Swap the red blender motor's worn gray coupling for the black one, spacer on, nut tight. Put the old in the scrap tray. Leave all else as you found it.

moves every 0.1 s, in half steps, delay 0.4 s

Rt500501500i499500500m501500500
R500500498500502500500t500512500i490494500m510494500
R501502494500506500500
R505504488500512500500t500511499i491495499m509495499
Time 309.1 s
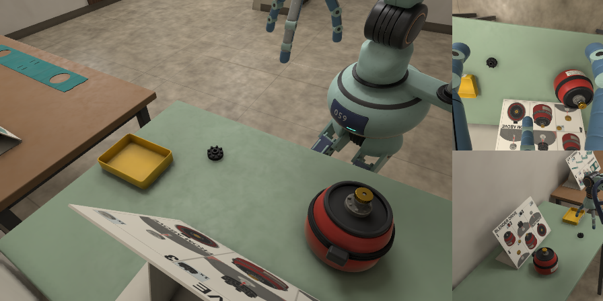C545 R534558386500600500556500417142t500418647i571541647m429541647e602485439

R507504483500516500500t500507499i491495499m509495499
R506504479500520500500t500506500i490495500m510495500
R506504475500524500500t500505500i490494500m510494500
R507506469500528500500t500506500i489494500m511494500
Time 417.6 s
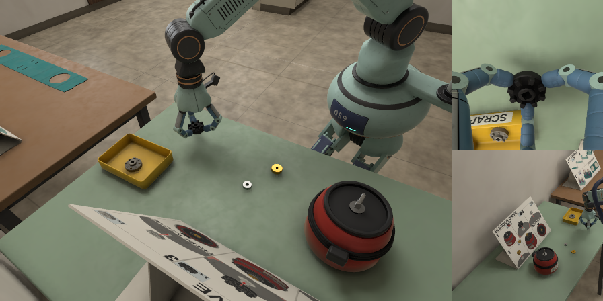C545 R476621393500600500537500407037t500474632i523513632m477513632e548521420

R533450471500482500500
R543460460500482500500
R550468453500480500500
R552474449500480498500
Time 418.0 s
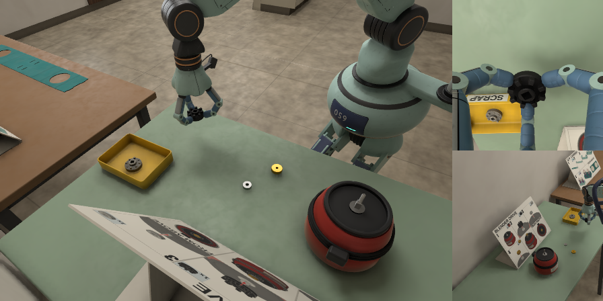C545 R477609391500600500548500412037t500474632i523513632m477513632e552516421

R554474449500480498500
R556474449500478498500
R558472449500478500500
R557472447500478500500
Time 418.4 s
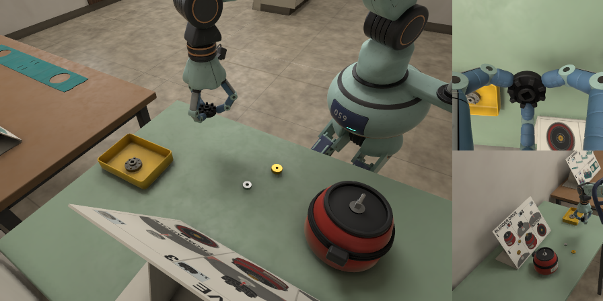C545 R487601382499600500560500420036t500474632i523513632m477513632e560509419

R557472445500478498500
R559472444500478498500
R559472444500476500500
R557474447498478500500
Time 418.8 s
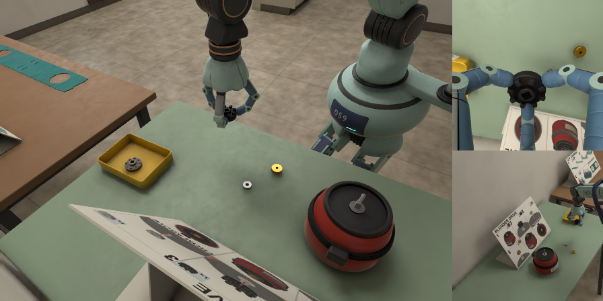C545 R499595371499600500572501431036t500474632i523513632m477513632e567505417

R557474445498478498500
R559478444500478498500
R559486444500478498500
R559492444500478500500
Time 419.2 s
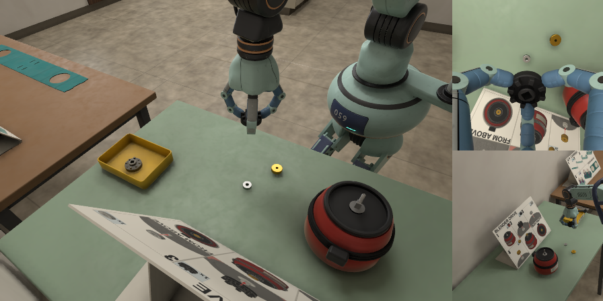C545 R514588357499600500585501447036t500474632i523513632m477513632e575501414

R557498447500478500500t500507496m508495497
R557500447500480498500
R558502449500480498500
R554502451498480500500
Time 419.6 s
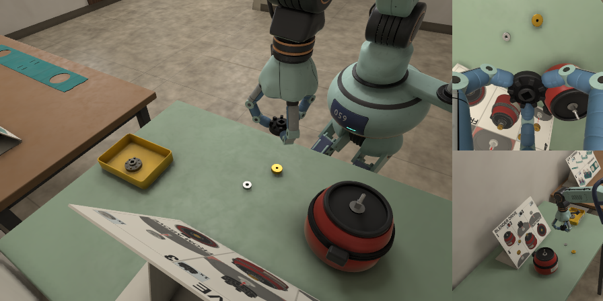C545 R527584344500600500592500462036t500474632i523513632m477513632e580501410

R550502451498482500500
R548502453500484498500
R544502456500484498500
R543502460500484500500
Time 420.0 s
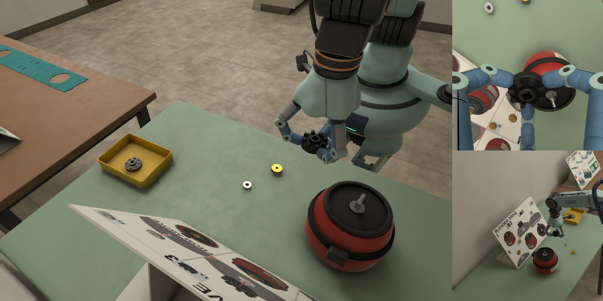C545 R538584334500600500597500475037t500474632i523514632m477513632e582502406

R539506464500486500500
R535510467498490500500
R528518471498492500500
R516524482
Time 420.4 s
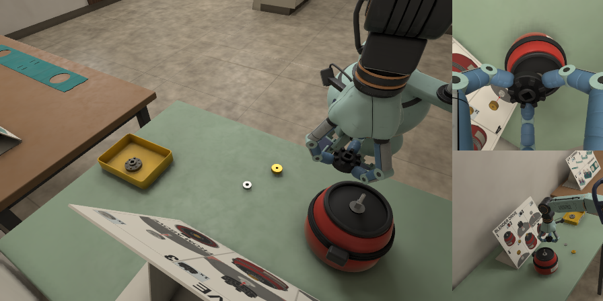C545 R548585324500600500599500487037t500474632i523514632m477513632e585504401

R507528493
R502526500
R500522500
R500516500
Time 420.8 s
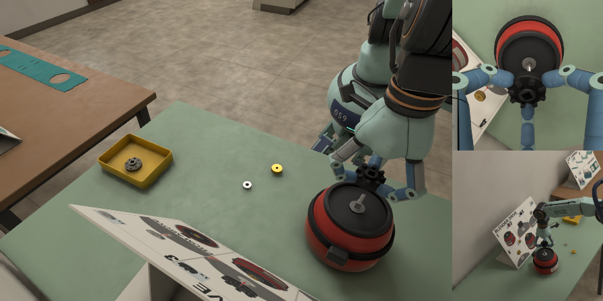C545 R555589317500600500600500495037t500474632i523514632m477513632e587507395

R500510500
hold
hold
hold
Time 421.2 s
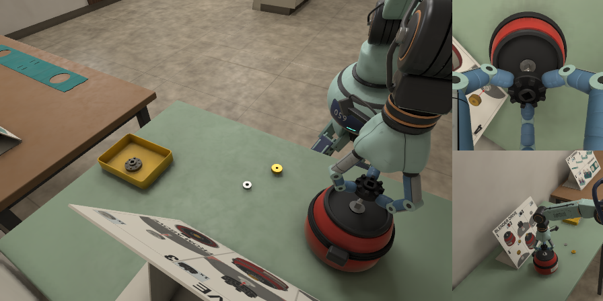C545 R556593317500600500600500495037t500474632i523514632m477513632e587507395

R500500502500498500500
R500502502500496500500
R500504502
R500506502i492496497m508494496
R500506500
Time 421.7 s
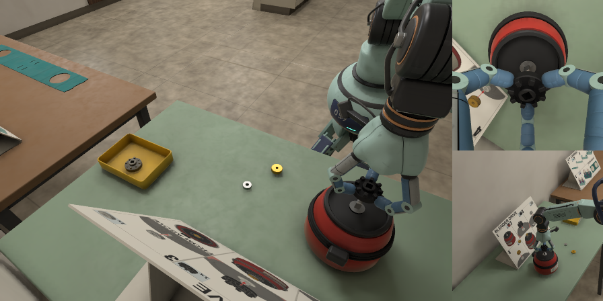C545 R556594317500600500600500495037t500474632i523514632m477513632e587508394

R500506500
R500508500
R500508500
R500508500
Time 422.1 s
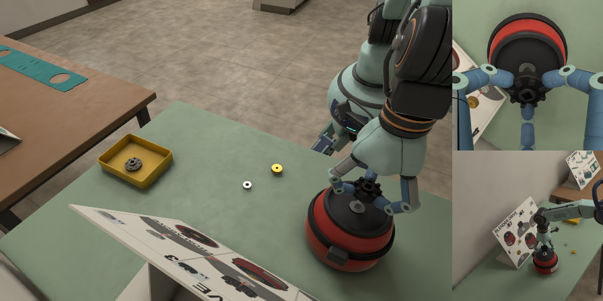C545 R556595317500600500600500497037t500474632i523514632m477513632e587507395

R502508500
R502510500
R500510500
R498510500
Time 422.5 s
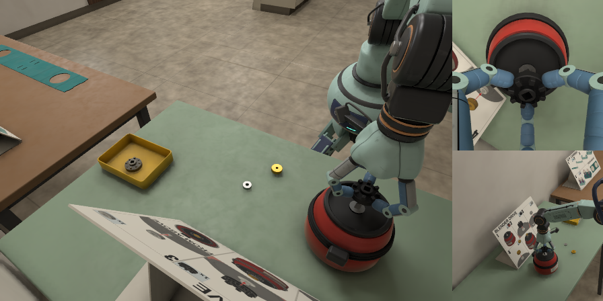C545 R556597317500600500600500497037t500474632i523514632m477513632e587508394

R500510500
R502508500
R500506500
hold
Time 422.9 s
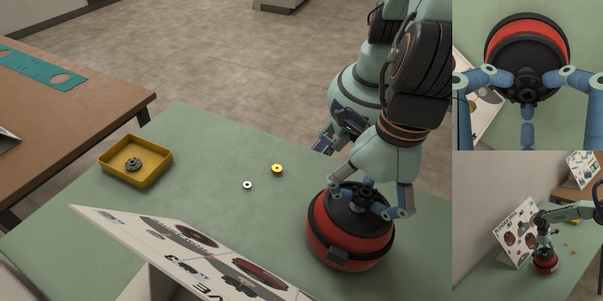C545 R556599317500600500600500497037t500474632i523514632m477513632e587508394

hold
hold
hold
R500502500
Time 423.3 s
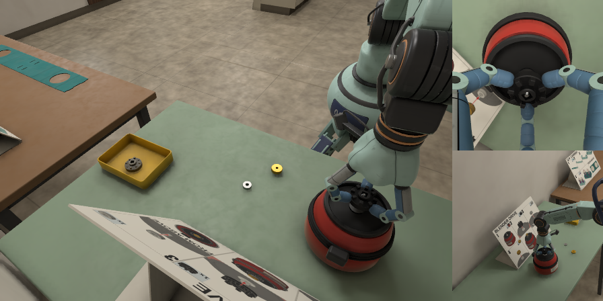C545 R556600317500600500600500497037t500474632i523514632m477513632e586509393

hold
R500504500
R500504500
R500504500
hold
R500504500i493495496m509495495
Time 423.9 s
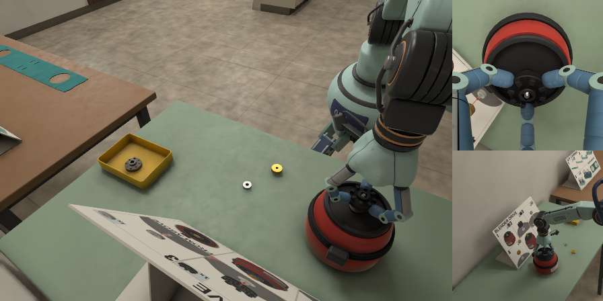C545 R556601317500600500600500497037t500474632i523514632m477513632e586509393

hold
R500504498
R500504500
R500504500
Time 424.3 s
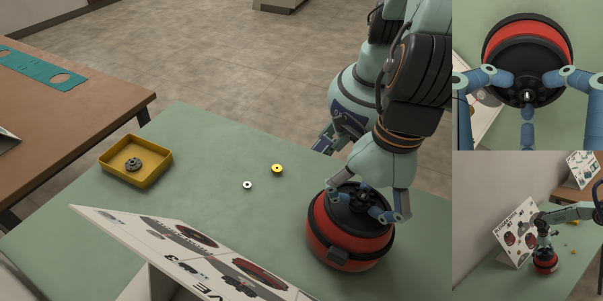C545 R556602317500600500600500497037t500474632i523514632m477513632e586509393

hold
hold
R500500500
hold
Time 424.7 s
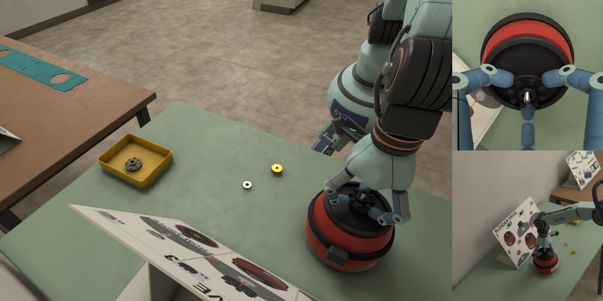C545 R556603317500600500600500497036t500474632i523514632m477514632e586509393

hold
R500502500
R500504500
R500506500
R500506500
R500506500
R500506500
R500506500
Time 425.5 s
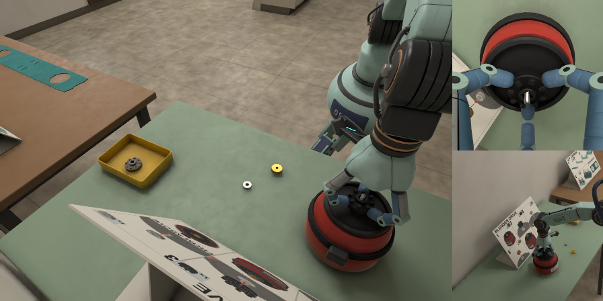C545 R556603317500600500600500497036t500474632i523514632m477514632e586510393

R500506500
R500506500
hold
hold
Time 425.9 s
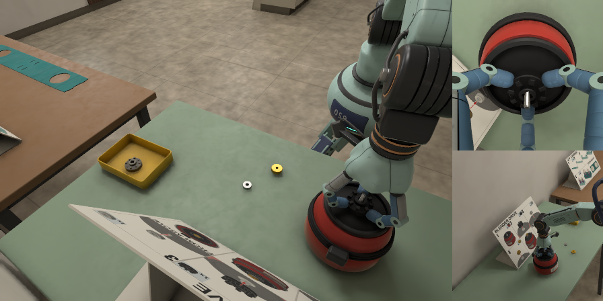C545 R556605317500600500600500497036t500474632i523514632m477514632e586510392

Rt500505497i494497497m506496497
Rt500502499i498499499m502499499
Rt500499500i501500500m499500500
Rt500497500i503501500m497502500
Rt500496500i503502500m497502500
hold
Rt500497500
R498502500
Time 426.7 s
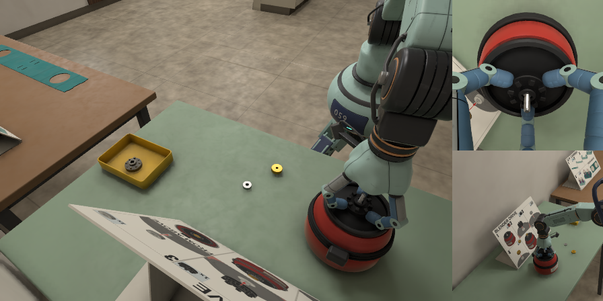C545 R556605317500600500600500497039t500473632i524514632m476514632e586510392

hold
Rt500499501
hold
hold
R500496500t500499501
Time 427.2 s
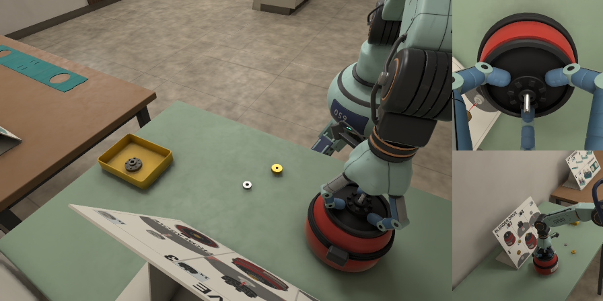C545 R556606317499600500600501497045t500469632i527516632m473516632e586510392

R500490500
R500482500t500499500
R500472500i501500500m499500500
R500462500
R500454500
R500448500
R496440500
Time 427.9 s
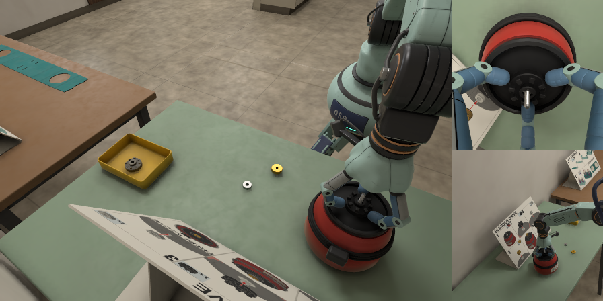C545 R555604317500600500600500497046t500468632i527516632m473516632e586510393

R481446512
R462458526t500505500i496498500m504498500
R447480535500502500500
R438500542500504500500
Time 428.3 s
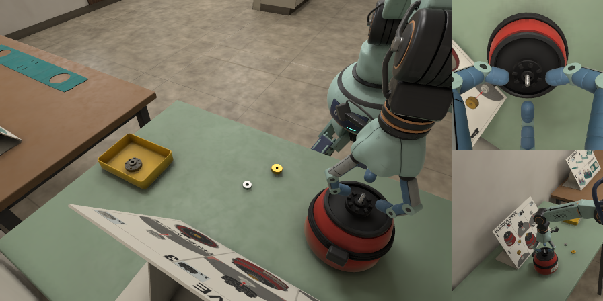C545 R555594317500600500600500497047t500468632i527516632m473516632e587507395

R432510546502504500500t500506500i496498500m504498500
R428510549502504500500i496498500m504498500
R426510547500504500500t500501500i499499500m501499500
R426512547500504500500t500501499i498498499m502498499
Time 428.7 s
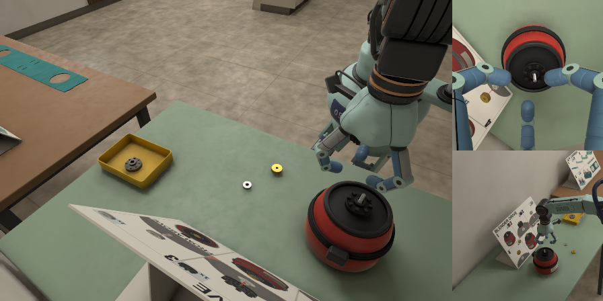C545 R548585322500600499600500496042t500471632i525515632m475515632e585505399

R428518547500504500500t500501501i499499501m501499501
R432526546500506502500t500501499i497498499m503498499
R442542543500506502500t500503498i494496497m506497497
R451558539500504502500t500501499i498499499m502499499
